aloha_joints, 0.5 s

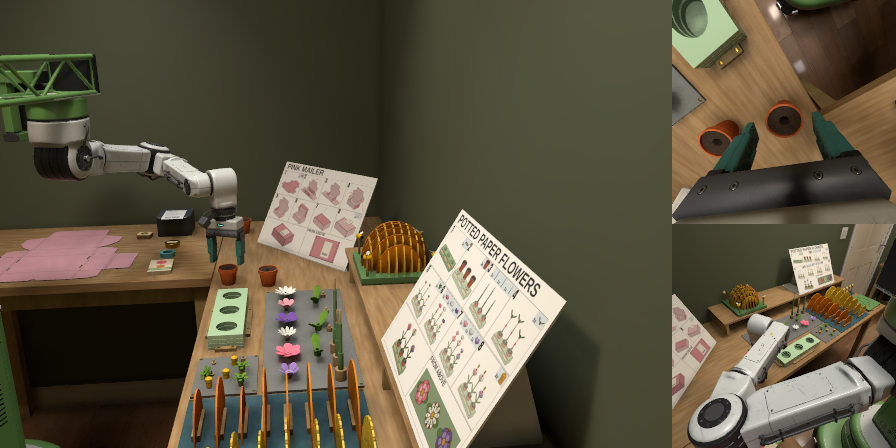R joints -4 80 103 135 106 87 48, 550 -320 856, 0 0 -100, 0 100 0, 75. Torso joints 375. Base. Camera -910 -1089 1445, 92 28 -29, 29 -96 -1
[-0.075, 1.402, 1.804, 2.354, 1.850, 1.527, 0.837, 0.80, 0.375, 0.000, 0.000, 0.000]

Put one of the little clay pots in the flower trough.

[-0.069, 1.369, 1.870, 2.323, 1.914, 1.503, 0.844, 0.55, 0.375, 0.000, 0.000, 0.000]
